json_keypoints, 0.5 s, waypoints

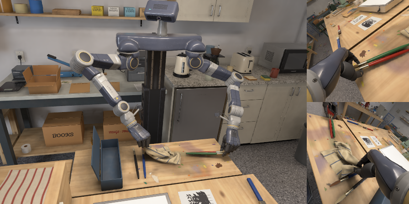R 446 -160 73, 0 17 -98, 79 60 11, 0, tips 15 42 124, 16 56 127, 7 45 63, -10 42 56, -22 42 51. L 507 258 35, -3 -25 -97, -97 24 -3, 13, tips 15 -27 124, 15 -65 125, 7 -45 62, -10 -43 56, -22 -42 51. Base. Camera 1336 -342 777, -87 21 -44, 21 98 5
{"right": {"points": [446.0, -180.5, 191.3, 438.4, -165.7, 72.1, 454.3, -153.8, 74.2], "thumb": [15.2, 41.7, 124.5], "index": [15.9, 55.9, 126.7], "middle": [6.6, 44.7, 62.7], "ring": [-9.9, 42.5, 56.1], "little": [-21.8, 42.0, 51.1]}, "left": {"points": [510.5, 288.1, 150.7, 491.0, 262.2, 34.0, 523.2, 254.4, 35.0], "thumb": [15.1, -27.0, 124.3], "index": [15.5, -65.3, 125.5], "middle": [6.7, -44.9, 62.5], "ring": [-10.4, -43.1, 56.0], "little": [-22.0, -41.7, 50.7]}, "base": [0.0, 0.0, 0.000]}

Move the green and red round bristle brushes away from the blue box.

{"right": {"points": [446.3, -180.5, 191.1, 438.6, -165.9, 71.8, 454.7, -153.7, 74.0], "thumb": [16.3, 53.6, 120.3], "index": [18.9, 38.1, 120.5], "middle": [6.6, 44.8, 63.5], "ring": [-10.1, 42.8, 56.1], "little": [-21.4, 42.0, 51.0]}, "left": {"points": [552.3, 248.4, 148.8, 530.9, 238.4, 30.7, 544.3, 223.5, 31.3], "thumb": [16.6, -39.1, 121.3], "index": [17.1, -53.1, 122.2], "middle": [6.7, -44.7, 62.7], "ring": [-10.6, -43.4, 56.0], "little": [-21.6, -41.6, 50.9]}, "base": [0.0, 0.1, 0.000]}
